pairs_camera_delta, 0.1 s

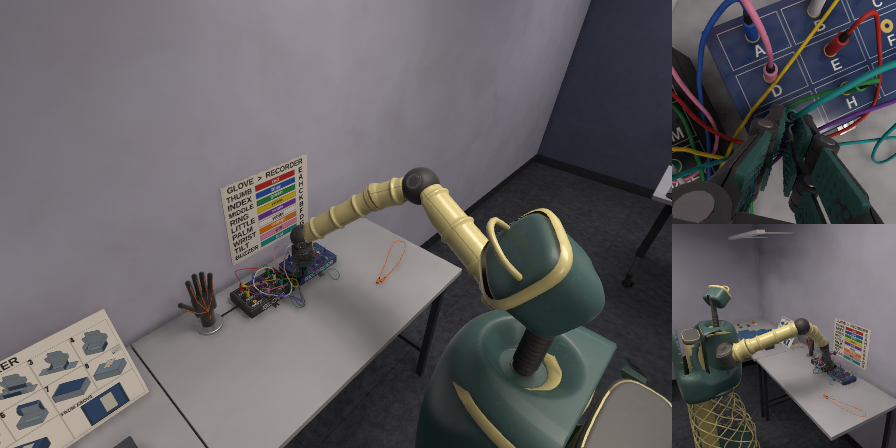R -138 187 1612, -5 62 79, 99 -5 10, 11. Base. Camera 1152, 3 -82 -58

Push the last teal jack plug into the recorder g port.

position x=+0 y=-1 z=-1 rotation rx=+0.3 ry=-0.1 rz=+0.1 grip=+11 | base forward=+0 left=+0 turn_left=+0.0
